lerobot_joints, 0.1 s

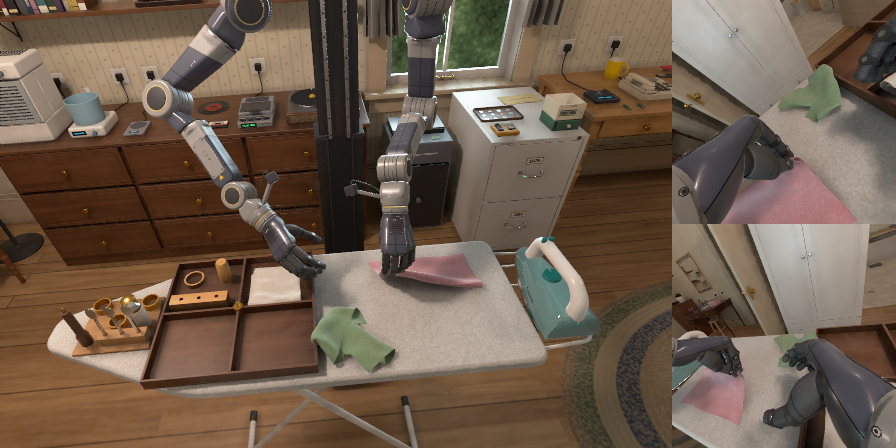R joints -105 -47 48 79 1 13 105, 427 -96 988, 0 82 -57, 100 0 0, 78, tips 15 0 124, 21 93 126, 4 93 126, -12 94 122, -28 95 107. L joints 10 1 -34 84 -13 -49 26, 462 65 950, 2 -4 -100, -100 7 -2, 0, tips 13 -40 125, 20 -50 126, 5 -51 126, -13 -47 122, -28 -49 109. Torso joints 840. Base. Camera 1123 -77 1649, -77 3 -64, 8 100 -5
{"right_j1.pos": -104.8, "right_j2.pos": -47.1, "right_j3.pos": 48.3, "right_j4.pos": 79.3, "right_j5.pos": 0.6, "right_j6.pos": 12.8, "right_j7.pos": 104.7, "right_grip.pos": 82, "right_thumb_x.pos": 15.0, "right_thumb_y.pos": -0.1, "right_thumb_z.pos": 124.2, "right_index_x.pos": 20.7, "right_index_y.pos": 93.0, "right_index_z.pos": 125.6, "right_middle_x.pos": 3.9, "right_middle_y.pos": 93.4, "right_middle_z.pos": 125.5, "right_ring_x.pos": -12.2, "right_ring_y.pos": 93.5, "right_ring_z.pos": 121.6, "right_little_x.pos": -27.7, "right_little_y.pos": 95.0, "right_little_z.pos": 106.8, "left_j1.pos": 10.4, "left_j2.pos": 1.5, "left_j3.pos": -34.5, "left_j4.pos": 83.9, "left_j5.pos": -13.2, "left_j6.pos": -48.8, "left_j7.pos": 26.5, "left_grip.pos": 0, "left_thumb_x.pos": 13.5, "left_thumb_y.pos": -39.8, "left_thumb_z.pos": 125.4, "left_index_x.pos": 20.2, "left_index_y.pos": -50.5, "left_index_z.pos": 125.6, "left_middle_x.pos": 4.6, "left_middle_y.pos": -50.6, "left_middle_z.pos": 126.2, "left_ring_x.pos": -13.0, "left_ring_y.pos": -47.1, "left_ring_z.pos": 121.6, "left_little_x.pos": -27.8, "left_little_y.pos": -48.8, "left_little_z.pos": 109.1, "t1.pos": 840.1, "forward.pos": 0.0, "left.pos": 0.0, "turn_left.pos": 0.0}

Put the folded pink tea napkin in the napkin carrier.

{"right_j1.pos": -104.8, "right_j2.pos": -47.1, "right_j3.pos": 48.3, "right_j4.pos": 79.3, "right_j5.pos": 0.6, "right_j6.pos": 12.8, "right_j7.pos": 104.6, "right_grip.pos": 82, "right_thumb_x.pos": 15.1, "right_thumb_y.pos": 0.0, "right_thumb_z.pos": 124.2, "right_index_x.pos": 20.7, "right_index_y.pos": 93.2, "right_index_z.pos": 125.6, "right_middle_x.pos": 3.9, "right_middle_y.pos": 92.9, "right_middle_z.pos": 125.5, "right_ring_x.pos": -12.2, "right_ring_y.pos": 93.7, "right_ring_z.pos": 121.6, "right_little_x.pos": -27.7, "right_little_y.pos": 94.7, "right_little_z.pos": 106.7, "left_j1.pos": 12.5, "left_j2.pos": -1.8, "left_j3.pos": -32.4, "left_j4.pos": 87.7, "left_j5.pos": -8.6, "left_j6.pos": -46.8, "left_j7.pos": 21.1, "left_grip.pos": 0, "left_thumb_x.pos": 16.4, "left_thumb_y.pos": -61.1, "left_thumb_z.pos": 117.5, "left_index_x.pos": 19.9, "left_index_y.pos": -38.5, "left_index_z.pos": 121.0, "left_middle_x.pos": 4.9, "left_middle_y.pos": -44.1, "left_middle_z.pos": 122.9, "left_ring_x.pos": -13.0, "left_ring_y.pos": -47.0, "left_ring_z.pos": 121.5, "left_little_x.pos": -27.6, "left_little_y.pos": -49.4, "left_little_z.pos": 109.5, "t1.pos": 840.2, "forward.pos": 0.0, "left.pos": 0.0, "turn_left.pos": 0.0}
